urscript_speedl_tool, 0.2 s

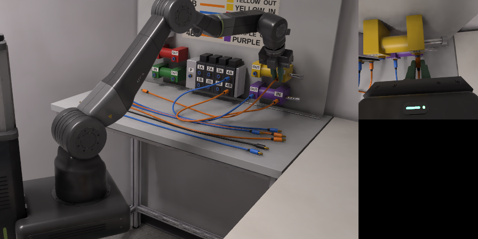R 376 410 1537, 26 87 41, 84 0 -54, 12. Base. Camera 565, 1 36 93, 100 -4 0

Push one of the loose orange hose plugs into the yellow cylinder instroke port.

speedl(in_tool([0.017, 0.002, 0.009, 0.00, 0.00, 0.00]), a=5)
rq_move(254)
set_base([0.000, 0.000, 0.00])
